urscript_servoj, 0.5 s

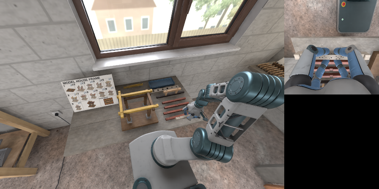R joints 103 -70 15 136 0 29 -77, 249 -310 115, 0 0 -100, 72 70 0, 26, tips 0 -22 157, 22 0 157, 0 23 157, -23 0 157. Torso joints 576. Base. Head -14 52. Camera 13 144 822, 60 -15 -78, -25 -97 0
servoj([1.7917, -1.2141, 0.2644, 2.3821, 0.0015, 0.4998, -1.3499])
rq_move(213)
set_thumb([0.000, -0.022, 0.157])
set_index([0.022, 0.000, 0.157])
set_middle([0.000, 0.023, 0.157])
set_ring([-0.023, 0.000, 0.157])
set_torso([0.576])
set_base([0.000, 0.000, 0.0000])
set_head([-0.2509, 0.9021])

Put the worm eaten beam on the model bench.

servoj([1.8053, -1.2139, 0.4807, 2.3738, 0.0019, 0.2882, -1.3639])
rq_move(237)
set_thumb([0.000, -0.015, 0.154])
set_index([0.012, 0.001, 0.152])
set_middle([0.003, 0.013, 0.153])
set_ring([-0.011, 0.001, 0.152])
set_base([0.000, 0.000, -0.0003])
set_head([-0.2525, 0.9014])
